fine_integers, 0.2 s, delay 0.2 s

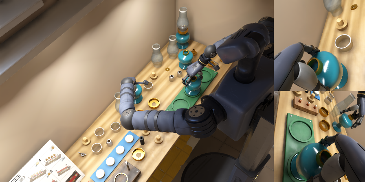R 414 -169 113, 2 -2 -100, 36 93 -1, 92, tips 15 -6 124, 24 101 125, 6 102 125, -10 42 56, -22 42 51. L 647 116 95, 0 0 -100, -75 66 0, 96, tips 15 12 123, 24 -105 124, 6 -106 125, -10 -40 66, -21 -39 60. Base. Camera -246 708 1479, 50 -34 -79, -68 -73 -11
41437,-16924,11338,5788,30662,-183,9243,1503,-590,12431,2381,10142,12496,585,10164,12506,-972,4245,5597,-2194,4187,5054,64724,11594,9545,12946,-28591,20,9600,1504,1227,12299,2405,-10549,12431,592,-10615,12531,-988,-3980,6604,-2125,-3924,5973,0,0,0

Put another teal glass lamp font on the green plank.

41385,-16984,11295,5793,30667,-180,9305,1493,-706,12426,2378,10274,12491,580,10289,12510,-981,4262,5577,-2163,4189,5050,64713,11583,9574,12948,-28596,15,7971,1513,245,12453,2403,-10190,12568,592,-9415,12531,-999,-3994,6577,-2107,-3921,5966,0,0,0
